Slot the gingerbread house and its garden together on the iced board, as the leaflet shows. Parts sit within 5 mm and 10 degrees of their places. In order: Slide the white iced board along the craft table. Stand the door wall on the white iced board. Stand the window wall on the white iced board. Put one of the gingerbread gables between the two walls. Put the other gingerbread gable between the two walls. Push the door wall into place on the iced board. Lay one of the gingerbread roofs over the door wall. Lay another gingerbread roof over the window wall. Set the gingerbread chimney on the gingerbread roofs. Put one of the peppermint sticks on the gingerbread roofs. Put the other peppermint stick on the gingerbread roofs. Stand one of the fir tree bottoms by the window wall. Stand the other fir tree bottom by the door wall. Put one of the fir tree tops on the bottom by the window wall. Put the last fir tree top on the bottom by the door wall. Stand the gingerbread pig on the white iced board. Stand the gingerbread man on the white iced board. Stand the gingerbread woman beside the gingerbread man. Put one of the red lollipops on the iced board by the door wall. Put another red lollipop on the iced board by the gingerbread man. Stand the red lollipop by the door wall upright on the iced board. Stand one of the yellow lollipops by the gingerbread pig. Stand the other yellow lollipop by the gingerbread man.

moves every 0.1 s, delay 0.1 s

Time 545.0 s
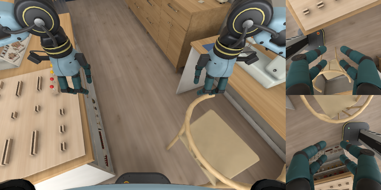C555 R549585321502600500499500400029t519477631i519522631m481523631r481477631e610550277 L450583319501600503499497600029t519523631i519478630m481477631r481523631e384537275 E500555

B512483504
B508490502
B505496501
B509498504
B519497510
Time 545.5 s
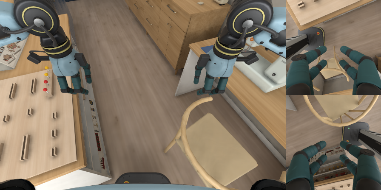C555 R549584321502600500499500400029t519477631i519522631m481523631r481477631e612550279 L450583319501600503499497600029t519523631i519478630m481477631r481523631e386537277 E500555

B532494516
B541492520
B545492522
B543493521
B537493519
